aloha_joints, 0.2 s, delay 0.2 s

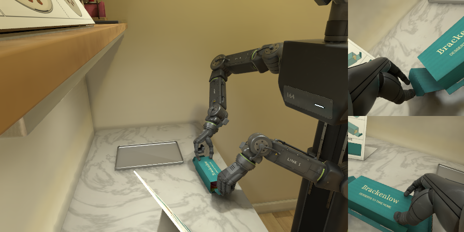R joints 48 75 -98 126 -4 -30 117, 380 -199 883, 3 51 -86, 100 -7 0, 24, tips 13 14 104, 13 64 105, 5 37 62, -8 34 55, -18 33 50. L joints -4 -2 -38 114 -23 -80 30, 392 -5 861, 0 0 -100, -100 7 0, 5, tips 13 -27 104, 13 -52 105, 5 -37 62, -8 -34 55, -18 -33 50. Torso joints 803. Base. Camera 768 563 1408, -30 -88 -37, -94 33 -2
[-0.066, -0.031, -0.663, 1.988, -0.401, -1.398, 0.526, 0.06, 0.013, -0.027, 0.104, 0.013, -0.052, 0.105, 0.005, -0.037, 0.062, -0.008, -0.034, 0.055, -0.018, -0.033, 0.050, 0.846, 1.312, -1.704, 2.202, -0.067, -0.518, 2.051, 0.30, 0.013, 0.014, 0.104, 0.013, 0.064, 0.105, 0.005, 0.037, 0.062, -0.008, 0.034, 0.055, -0.018, 0.033, 0.050, 0.803, 0.000, 0.000, 0.000]

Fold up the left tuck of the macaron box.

[-0.066, 0.056, -0.636, 2.022, -0.328, -1.384, 0.537, 0.06, 0.013, -0.027, 0.104, 0.013, -0.052, 0.106, 0.005, -0.037, 0.063, -0.008, -0.034, 0.055, -0.018, -0.032, 0.050, 0.821, 1.292, -1.703, 2.178, -0.105, -0.522, 2.074, 0.32, 0.002, 0.012, 0.104, 0.012, 0.064, 0.105, 0.005, 0.037, 0.062, -0.008, 0.034, 0.055, -0.018, 0.033, 0.050, 0.801, 0.000, 0.000, 0.000]
